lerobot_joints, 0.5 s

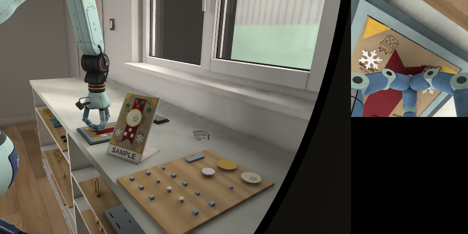R joints -24 34 123 -13 15 -55, 340 166 17, 0 0 -100, -2 100 0, 1, tips 0 -8 133, 8 5 133, -7 4 134. Torso joints 258. Base. Camera 60 -740 373, 55 78 -31, 83 -56 4
{"j1.pos": -23.7, "j2.pos": 34.3, "j3.pos": 122.9, "j4.pos": -13.4, "j5.pos": 15.0, "j6.pos": -54.9, "grip.pos": 0, "thumb_x.pos": 0.0, "thumb_y.pos": -8.3, "thumb_z.pos": 133.4, "index_x.pos": 7.5, "index_y.pos": 4.6, "index_z.pos": 133.4, "middle_x.pos": -6.6, "middle_y.pos": 4.2, "middle_z.pos": 133.6, "t1.pos": 257.8, "forward.pos": 0.0, "left.pos": 0.0, "turn_left.pos": 0.0}

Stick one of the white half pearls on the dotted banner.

{"j1.pos": -23.6, "j2.pos": 35.3, "j3.pos": 122.8, "j4.pos": -14.2, "j5.pos": 14.2, "j6.pos": -54.2, "grip.pos": 17, "thumb_x.pos": 0.0, "thumb_y.pos": 15.1, "thumb_z.pos": 113.4, "index_x.pos": -19.9, "index_y.pos": -11.4, "index_z.pos": 103.2, "middle_x.pos": 21.0, "middle_y.pos": -12.2, "middle_z.pos": 101.8, "t1.pos": 257.8, "forward.pos": 0.0, "left.pos": 0.1, "turn_left.pos": 0.0}
